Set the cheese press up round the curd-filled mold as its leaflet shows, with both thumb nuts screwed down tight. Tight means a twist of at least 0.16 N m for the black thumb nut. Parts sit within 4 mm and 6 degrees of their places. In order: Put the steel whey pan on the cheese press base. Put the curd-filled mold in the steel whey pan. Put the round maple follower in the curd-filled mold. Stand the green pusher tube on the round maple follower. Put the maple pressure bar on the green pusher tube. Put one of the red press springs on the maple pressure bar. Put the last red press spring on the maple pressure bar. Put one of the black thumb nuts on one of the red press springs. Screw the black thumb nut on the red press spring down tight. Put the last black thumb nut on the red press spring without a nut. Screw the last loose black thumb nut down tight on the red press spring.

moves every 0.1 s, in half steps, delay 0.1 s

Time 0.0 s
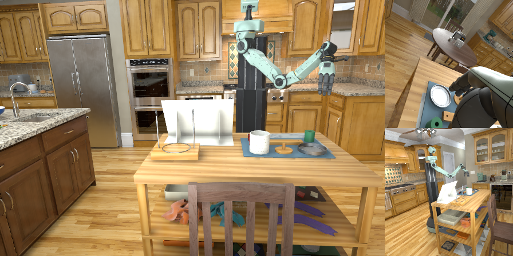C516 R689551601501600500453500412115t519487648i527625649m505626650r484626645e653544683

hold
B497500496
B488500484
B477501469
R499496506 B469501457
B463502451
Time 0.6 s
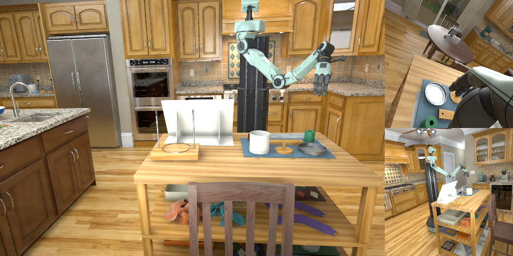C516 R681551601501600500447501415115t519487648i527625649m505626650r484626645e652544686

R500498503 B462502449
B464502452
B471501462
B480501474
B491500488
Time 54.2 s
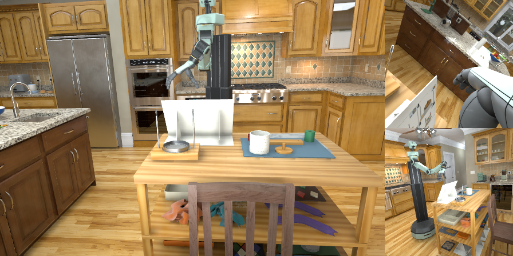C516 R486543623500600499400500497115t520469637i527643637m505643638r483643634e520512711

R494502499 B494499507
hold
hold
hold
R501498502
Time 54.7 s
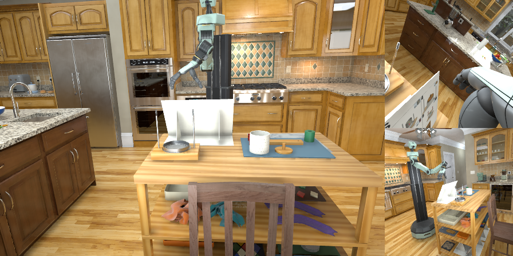C516 R489543624500600499400500496115t520469637i527643637m505643638r483643634e525512714

hold
hold
hold
hold
B501500501
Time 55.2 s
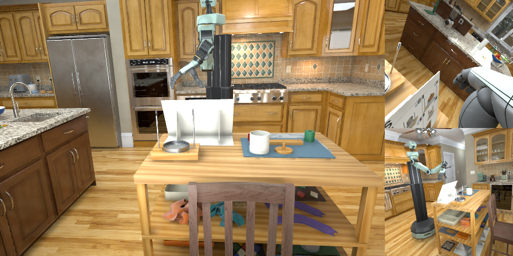C516 R490543624500600499400500495115t520469637i527643637m505643638r483643634e525512714

B504500505
B510500513
B518500524
R499504496 B526501535
R499504493 B532502546
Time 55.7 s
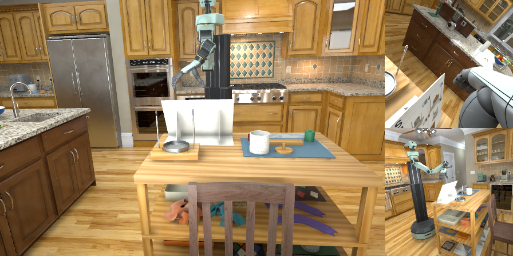C516 R494542619500600499400500492115t520469637i527643637m505643638r483643634e525512710

B537502553
R505500496 B542503557
B547503562
B551504565
R499502498 B553504568
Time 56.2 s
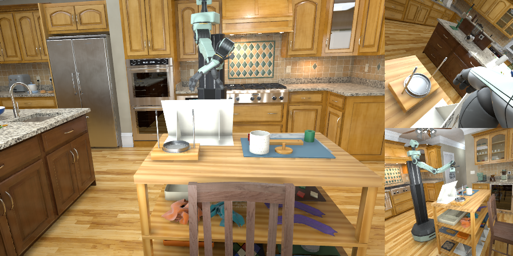C516 R522542593500600499404500473115t520469637i527643637m505643638r483643634e534511690

B554505568
B554505567
B553505565
B551505561
B549504557
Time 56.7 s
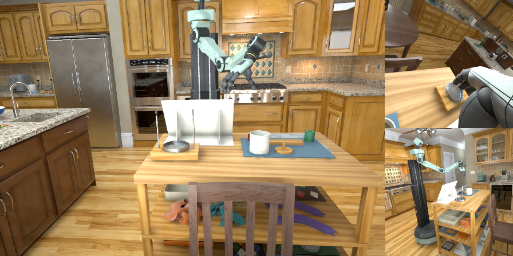C516 R566543570501600500414500449115t520469637i527643637m505643638r483643634e552512667

B545504550
B540503546
B534503538
R498498504 B528502531
B522502523
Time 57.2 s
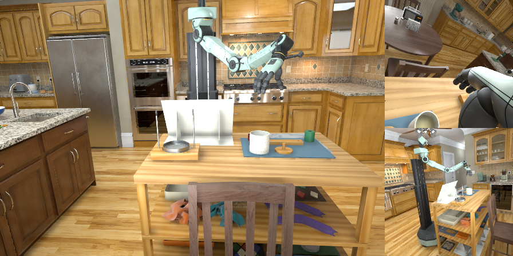C516 R601543560500600500425500433115t520469637i527643637m505643638r483643634e570512652

B515502516
R496498501 B507502508
hold
hold
R498496504
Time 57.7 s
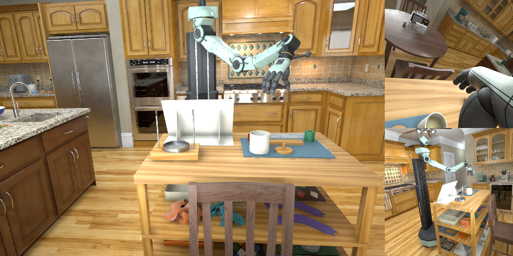C516 R607543557501600500428500431115t520469637i527643637m505643638r483643634e575512648

hold
hold
hold
hold
hold
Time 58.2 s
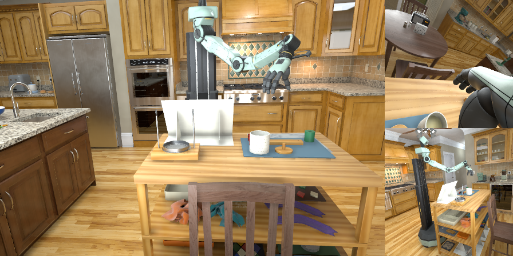C516 R608543558501600500428500431115t520469637i527643637m505643638r483643634e575512648

R487520503t500502501i500498502m500499502r500498502 B500500500
R473548501t500506503i500495504m500495504r500495504
R464572500500498500500t500509505i500491506m500492506r500491506
R460584498t500511507i500490507m500490507r500490507
R456592502500498500500i500490507m500490507r500495503
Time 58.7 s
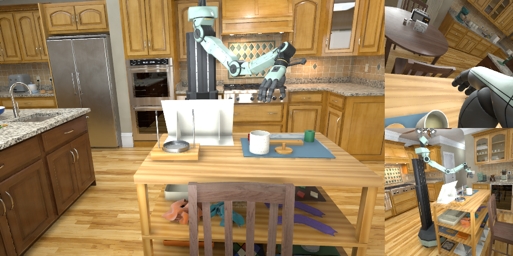C516 R602554558500600500429500430115t520476641i527636642m505637643r484637639e571518650

R454590503500498500500i500495503m500495503r500495503
R454586503t500498499i500495502m500497501r500496502
R454580503500498500500t500501499i500494502m500496501
R458572505t500501500i500502499m500498501r500499500
R467560503i500504499m500501500r500499501
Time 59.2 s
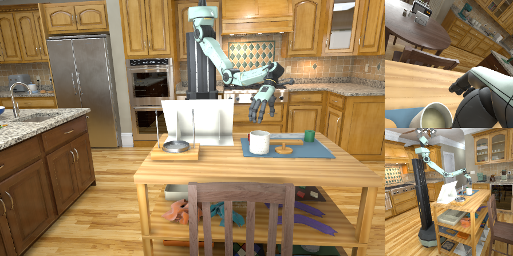C516 R589578559500600501430501429115t520481644i527622650m505628648r484629644e561531656

R478542502t500505502i500502499m500500499
R491528502t500502502i500504498m500501500
R497516502m500500501
Rm500500501
hold
